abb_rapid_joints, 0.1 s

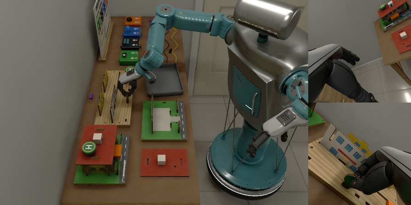R joints 115 38 -102 101 51 -80 92, 656 -208 75, 8 -3 -100, 92 -39 9, 1, tips 15 37 124, 20 54 125, 4 53 125. L joints 51 92 16 124 98 -99 35, 412 390 292, 0 0 -100, -100 0 0, 96, tips 15 12 123, 21 -106 124, 4 -106 125. Torso joints 131. Base. Camera 915 749 981, -27 -66 -70, -92 38 -1
T_ROB_R: MoveAbsJ [114.9,38.1,-102.3,100.8,51.4,-80.1,92.3], vmax, fine, tool0;
T_ROB_R: g_MoveTo 1.1;
T_ROB_R: Set_thumb [15.4,37.4,123.7];
T_ROB_R: Set_index [20.4,53.9,124.9];
T_ROB_R: Set_middle [4.2,53.1,125.0];
T_ROB_L: MoveAbsJ [51.1,92.0,15.7,124.5,98.4,-98.6,35.5], vmax, fine, tool0;
T_ROB_L: g_MoveTo 96.0;
T_ROB_L: Set_thumb [15.2,12.0,123.1];
T_ROB_L: Set_index [21.2,-105.6,124.2];
T_ROB_L: Set_middle [4.1,-106.2,125.3];
Set_torso [130.5];
Set_base [0.0,0.0,0.0];

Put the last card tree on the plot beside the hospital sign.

T_ROB_R: MoveAbsJ [117.5,38.1,-102.3,100.8,53.9,-80.8,91.2], vmax, fine, tool0;
T_ROB_R: g_MoveTo 0.0;
T_ROB_R: Set_thumb [17.1,51.5,118.5];
T_ROB_R: Set_index [20.1,44.4,121.9];
T_ROB_R: Set_middle [4.4,47.4,123.1];
T_ROB_L: MoveAbsJ [51.1,91.6,15.6,124.6,98.1,-98.8,35.5], vmax, fine, tool0;
Set_torso [131.5];
Set_base [0.0,-0.1,0.0];
